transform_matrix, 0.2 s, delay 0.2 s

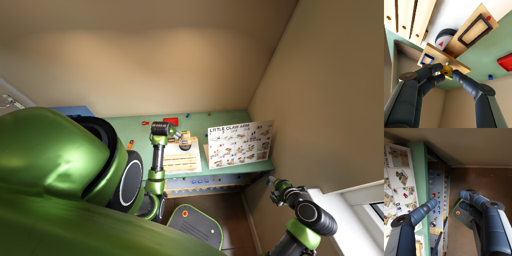R 400 -241 982, 26 -1 -97, -75 -63 -19, 41, tips 0 -30 145, 12 28 147, -12 29 147. L 485 332 955, 40 -35 -85, 48 87 -13, 14, tips 0 16 146, 12 -18 146, -12 -12 146. Base. Camera 98 35 1655, 54 28 -79, 46 -89 0
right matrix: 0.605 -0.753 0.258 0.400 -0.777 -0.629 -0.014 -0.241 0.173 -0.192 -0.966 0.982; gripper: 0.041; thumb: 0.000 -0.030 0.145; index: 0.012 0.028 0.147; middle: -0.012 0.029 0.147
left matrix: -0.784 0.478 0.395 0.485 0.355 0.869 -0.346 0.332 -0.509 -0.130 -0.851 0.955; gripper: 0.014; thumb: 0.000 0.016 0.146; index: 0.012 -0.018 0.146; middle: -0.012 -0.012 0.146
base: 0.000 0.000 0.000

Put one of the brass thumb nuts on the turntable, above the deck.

right matrix: 0.605 -0.753 0.259 0.400 -0.777 -0.629 -0.014 -0.241 0.174 -0.192 -0.966 0.982; gripper: 0.042; thumb: 0.000 -0.029 0.145; index: 0.012 0.029 0.147
left matrix: -0.784 0.478 0.396 0.485 0.355 0.869 -0.345 0.331 -0.509 -0.130 -0.851 0.946; gripper: 0.000; thumb: 0.000 0.012 0.144; index: 0.012 -0.014 0.145; middle: -0.012 -0.008 0.144
